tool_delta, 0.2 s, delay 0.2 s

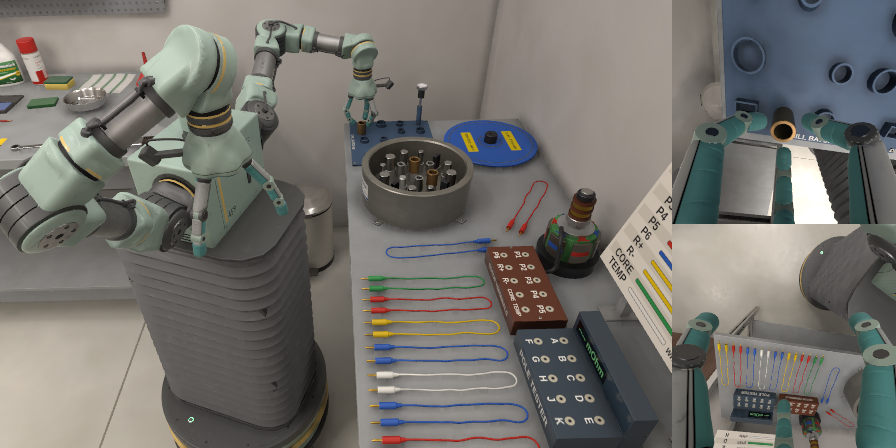R -177 474 621, 0 100 0, 34 0 94, 142, tips 0 -82 147, 71 41 147, -71 41 147. L 68 798 1549, 0 100 0, 65 0 -76, 43, tips 0 30 146, 26 -15 146, -26 -15 146. Base. Camera 1707, -2 63 78, 100 2 0

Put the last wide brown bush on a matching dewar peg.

R500500500i500500500 L500499516500500500499t500500499i500500500m500500500
